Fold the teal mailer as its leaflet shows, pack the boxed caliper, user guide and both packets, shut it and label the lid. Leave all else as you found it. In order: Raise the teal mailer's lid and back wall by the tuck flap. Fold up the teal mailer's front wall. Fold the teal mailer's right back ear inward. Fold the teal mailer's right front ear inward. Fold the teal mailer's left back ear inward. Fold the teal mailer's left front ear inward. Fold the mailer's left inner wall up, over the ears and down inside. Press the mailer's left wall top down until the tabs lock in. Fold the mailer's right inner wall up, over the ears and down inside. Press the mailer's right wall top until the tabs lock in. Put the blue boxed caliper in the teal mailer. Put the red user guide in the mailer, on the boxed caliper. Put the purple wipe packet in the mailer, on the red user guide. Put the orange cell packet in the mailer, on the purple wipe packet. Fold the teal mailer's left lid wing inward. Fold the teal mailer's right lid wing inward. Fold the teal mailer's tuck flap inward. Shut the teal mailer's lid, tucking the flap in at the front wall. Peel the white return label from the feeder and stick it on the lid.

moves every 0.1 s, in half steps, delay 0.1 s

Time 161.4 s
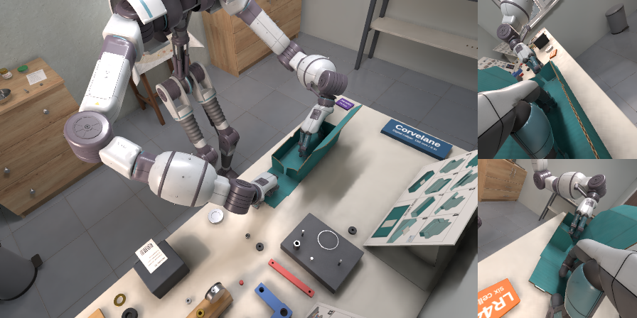C549 R500725390509599510567487573022t524528633i525588635m508554593e382630387 L551721446510599490567501574110t519505654i529374655m505375654e546698573

R507494505
R507488505 Lt502492502i500503501m501502501
R509484504 Lt502493502
R510476506t501503498 Lt502494501i501501500m501501501
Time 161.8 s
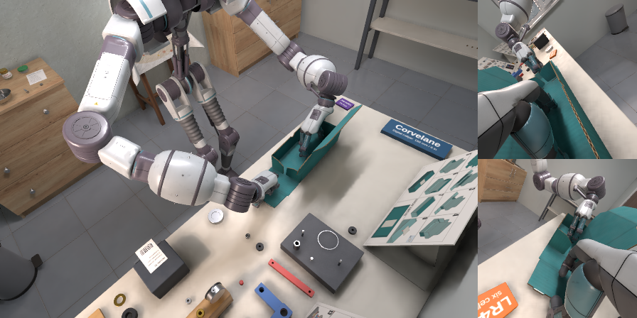C549 R500723391509599510567486573025t524526635i525588635m508554593e382630387 L551721446510599490567501574110t519506654i529376655m505376654e546698573

R514472509t501504498 Lt502493502i500503501
R517470511 Lt502490502i500505501m500503501
R519468515t501505498e504480495 Lt502490502i500504501
R521468518t501506497 Lt502488502i500506501m500503501
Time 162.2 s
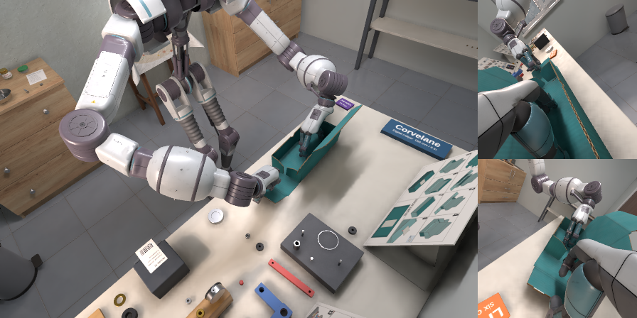C549 R502717392509599510567486573025t524526634i525588635m508554593e381628387 L551721446510599490567501574109t519506654i529377656m506376654e546698573

R525472521 Lt502487502m500504501
R527476524t500506498
R529480525 Lt502488502m500503501
R528484523 Lt502489502i500504501
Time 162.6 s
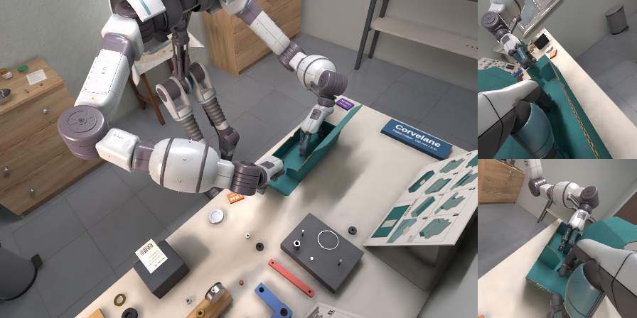C549 R506711397509599510567486573021t524529632i525588635m508554593e383624386 L551721446510599490567501574109t519506654i529378656m505376654e546698573

R519492515t500503500
R498504492t500501501 Lt502490502i501503501
R480518472e486500503
R471526463t500499501
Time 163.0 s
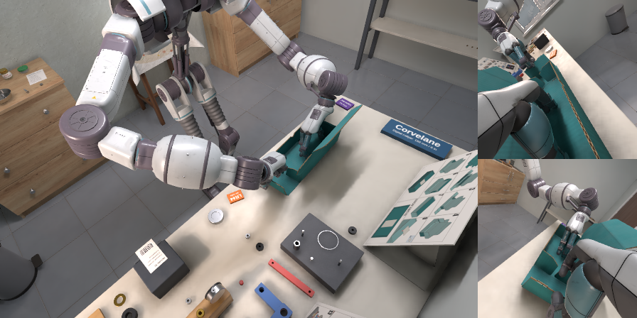C549 R507709398509599510567486573019t524531632i525588635m508554593e384624386 L551721446510599490567501574109t519506654i529377656m505376654e546698573

R472528465504500498500t500499501
R474536469506500494500t500499501
R478542471510500493500
R481546478510500493500t500498500
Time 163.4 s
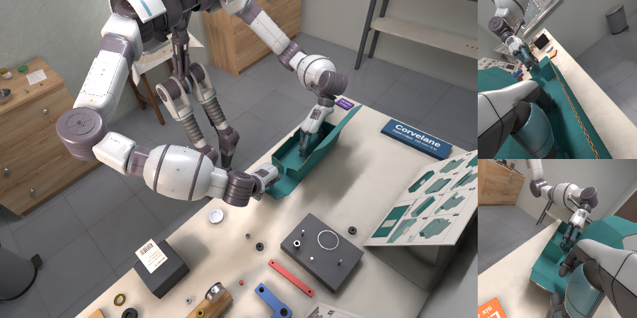C549 R500715391512598513567482572020t524530633i525588635m508554593e380627387 L551721446510599490567501574109t519505654i529377656m505376654e546697573

R488542486508502494500
R496526493e496510502
hold
hold
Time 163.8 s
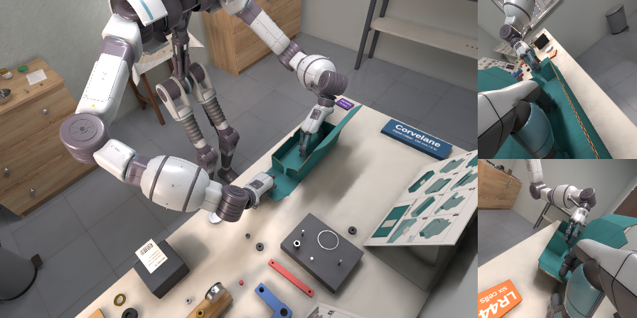C549 R498722389516597518566476571022t524529633i525588635m508554593e378632388 L551721446510599490567501574109t519506654i529377656m505376654e546698573

R504502498500500500500
hold
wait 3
R504504500
R504506500
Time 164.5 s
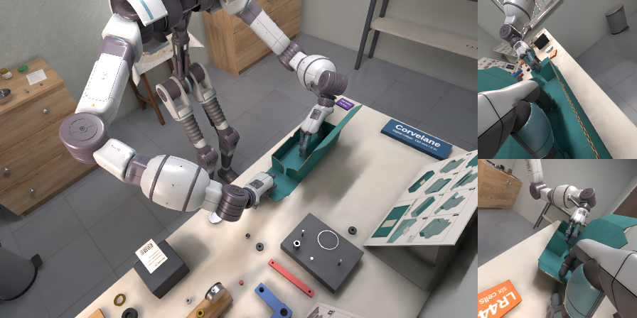C549 R498722389516597518566476571022t524528633i525588635m508554593e378632388 L551721446510599490567501574109t519505654i529377656m505376654e546698573

hold
hold
R507510501502500499500
R514518504503500496500
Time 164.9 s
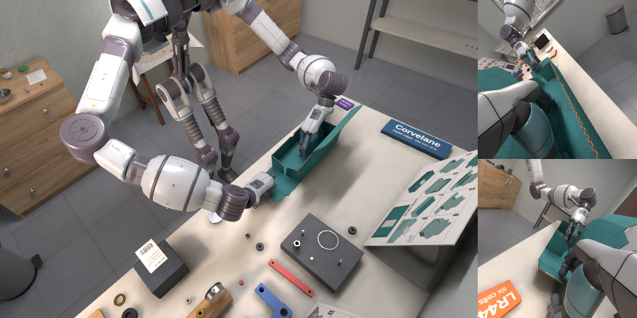C549 R498722389516597518566476571022t524528633i525588635m508554593e378632388 L551721446510599490567501574109t519505654i529377656m505376654e546698573

R519516510
R520506512
R518494513499500503500
R516484512
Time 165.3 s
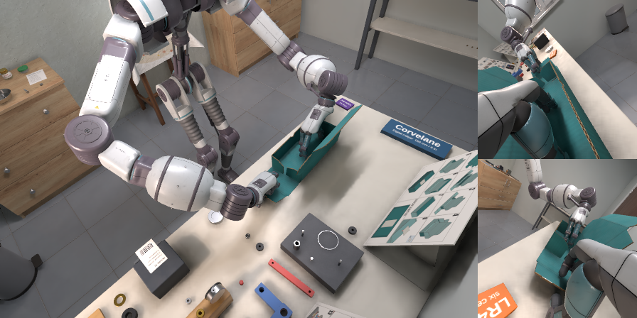C549 R501724392518597518566475571022t524528633i525588635m508554593e380634389 L551721446510599490567501574109t519505654i529377656m505376654e546698573

R518470513496500505500e505474493
R519466515492500506500t500501500i500499500e507466492
R525466521492500506500t500502500i500498500m500500499e512468493
R527474524493500508500t500505499i500496499m500500497
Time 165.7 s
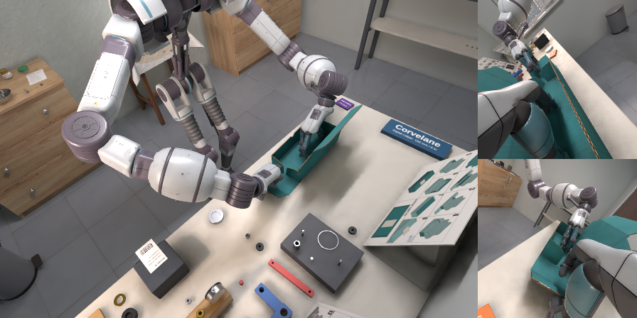C549 R505717395514598514567480572022t524528633i525587635m508554593e381630387 L551721446510599490567501574109t520505654i529377656m505376654e546698573

R524482519495500507500t501508498i501494498m500499496
R518490513496500505500m500500496
R509496504497500504500t501506498i501496498m500500496
Rt500504499i500497499m500500496
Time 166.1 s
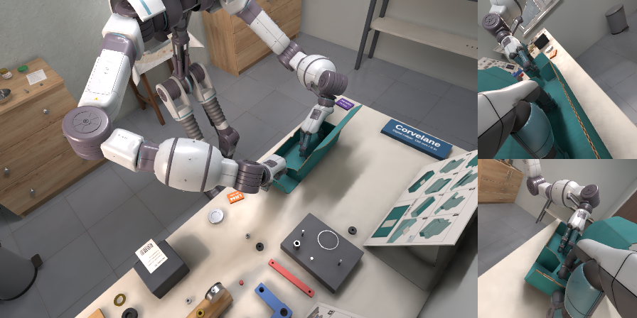C549 R508713399510599510568486572013t525535632i526581633m508554588e385625386 L551721446510599490567501574109t519505654i529377656m505376654e546697573

R503504496t500506499i501495500m500500496
Rm500500496
R503504496t500505499i500496500m501500496
R500504496t500503499i500499500m501500496
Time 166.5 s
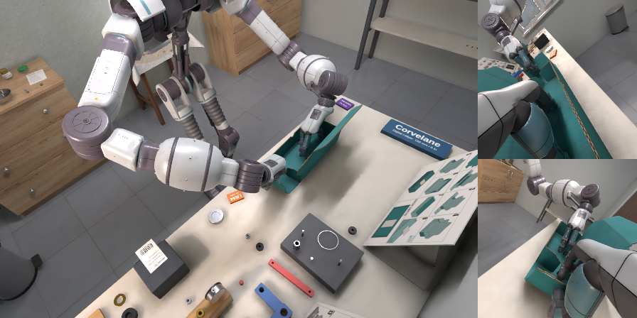C549 R508713399509599510568486572007t525538631i527576633m508555583e385625386 L551721446510599490567501574109t519505654i529377656m505376654e546697573

R498504496t500504499i500499500m500500497
R498504496t500502499i500501500m500501497
R497504495t500503499i500499500
R496504493t501501499i500501500m500501498
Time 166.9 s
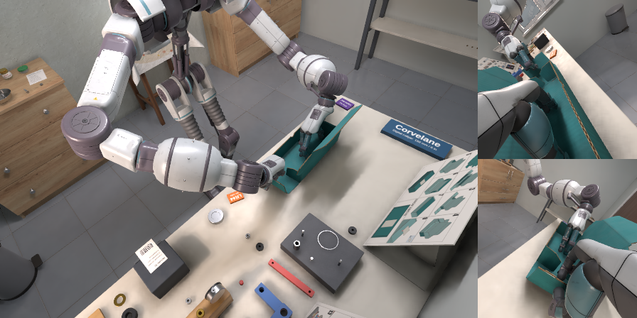C549 R507713398510599510568486572004t524540631i527576632m509555579e384625386 L551721446510599490567501574109t519505654i529377656m505376654e546697573

R499504494t501502500i500499500m500501499
R500504496t501503499
R502504495t501508499i501494499m500500501
Ri501494499
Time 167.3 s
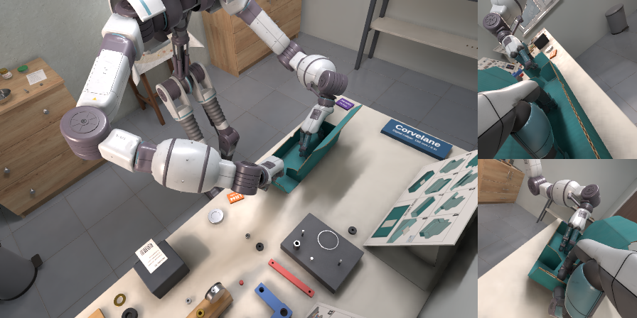C549 R506713397510599510568486572003t525542631i527575632m509556577e383625386 L551721446510599490567501574109t519505654i529377656m505376654e546697573

Rt500506499i501495499
Rt500506499i500496500
Rt500507498i500497500
Rt500507498i500497500
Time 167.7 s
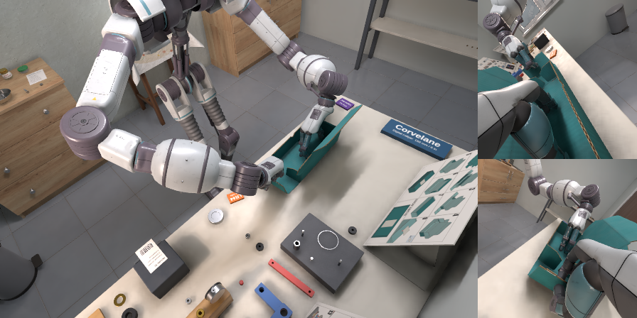C549 R506713397510599510568486572000t525546631i528568632m509556578e383625386 L551721446510599490567501574109t519505654i529377656m505376654e546697573

Rt501508497i501496499
Ri501495499
Rt501508497
Ri501494498
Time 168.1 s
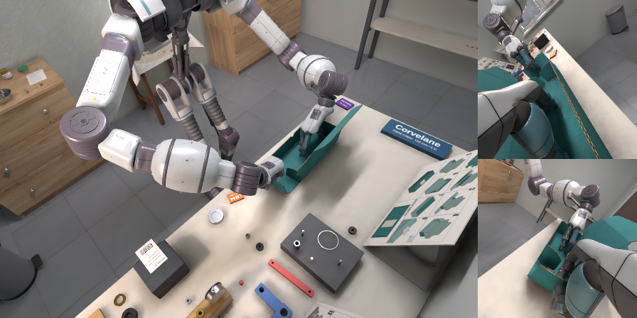C549 R506713397510599510568486572000t525548632i528568633m509556578e383625386 L551721446510599490567501574109t519505654i529377656m505376654e546697573

Rt501508496
Ri501493497
R506494503496500505500t501509496
R512482509490500510500
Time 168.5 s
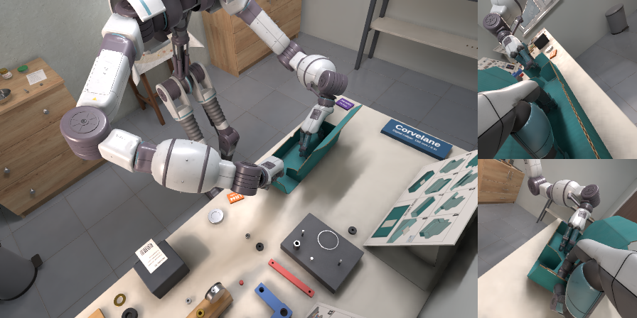C549 R506713397509599510568486572000t525548633i528568634m509556578e383625386 L551721446510599490567501574109t519505654i529377656m505376654e546697573

R519472515485500515500e527456490
R522466515483500516500e534450491
R527462522482500517500e541450492
R532462530481500519500e554448494
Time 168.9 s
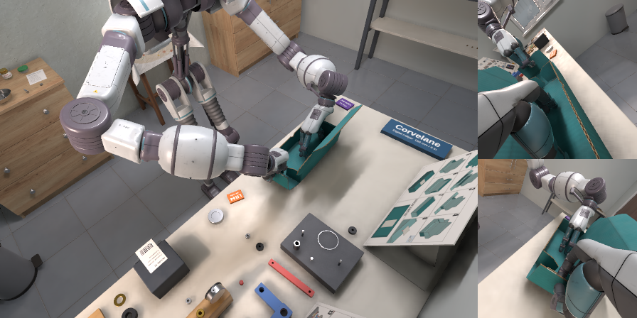C549 R509706400500600499568501573000t525549633i528568634m509556578e388618385 L551721446510599490567501574109t520505654i529377656m505376654e546698573

R540468540483500518500e566452496
R542470545484500517500
R542478545485500515500
R542484541486500512500i501492496
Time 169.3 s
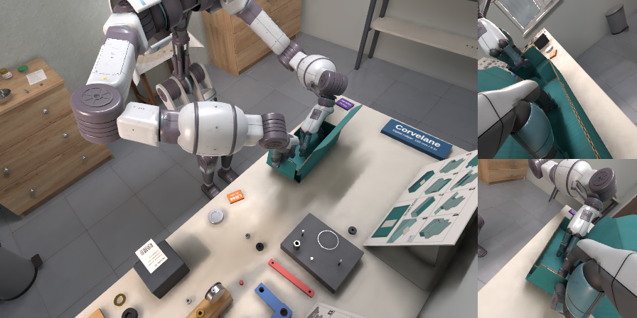C549 R516699408487598486567519572000t524549633i528568634m509556578e401608384 L551721446510599490567501574109t520505654i530377656m506376654e546697573

R540492537490500510500e565474506
R539498534493498508500e558480507
R527496520
R509494504503500496500t501510495i502491495
